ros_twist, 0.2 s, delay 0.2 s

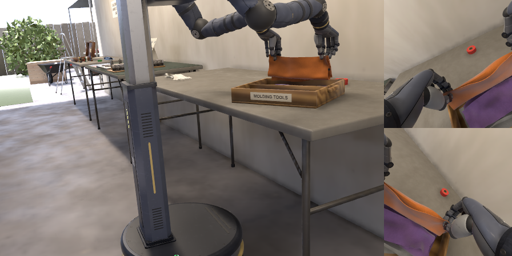R 595 -181 956, 6 7 -100, 86 51 8, 0, tips 16 42 122, 20 56 125, 4 56 124, -13 53 122, -27 55 109. L 491 -6 954, 9 1 -100, -86 -51 -9, 1, tips 15 -43 122, 21 -57 125, 4 -59 124, -13 -54 122, -28 -56 109. Base. Camera -380 -1416 1086, 30 92 -25, 94 -33 -8

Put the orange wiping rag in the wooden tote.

right_twist: {linear: {x: -0.015, y: -0.008, z: -0.062}, angular: {x: 0.00, y: 0.00, z: 0.00}}
right_gripper: {position: 0.000}
right_thumb: {thumb_x: 0.000, thumb_y: 0.000, thumb_z: 0.000}
right_index: {index_x: 0.000, index_y: 0.000, index_z: 0.000}
right_middle: {middle_x: 0.000, middle_y: 0.000, middle_z: 0.000}
right_ring: {ring_x: 0.000, ring_y: 0.000, ring_z: 0.000}
right_little: {little_x: 0.000, little_y: 0.000, little_z: 0.000}
left_twist: {linear: {x: -0.014, y: -0.007, z: -0.059}, angular: {x: 0.00, y: 0.00, z: 0.00}}
left_gripper: {position: 0.000}
left_thumb: {thumb_x: 0.000, thumb_y: 0.000, thumb_z: 0.000}
left_index: {index_x: 0.000, index_y: 0.000, index_z: 0.000}
left_middle: {middle_x: 0.000, middle_y: 0.000, middle_z: 0.000}
left_ring: {ring_x: 0.000, ring_y: 0.000, ring_z: 0.000}
left_little: {little_x: 0.000, little_y: 0.000, little_z: 0.000}
cmd_vel: {linear: {x: 0.000, y: 0.000}, angular: {z: 0.00}}
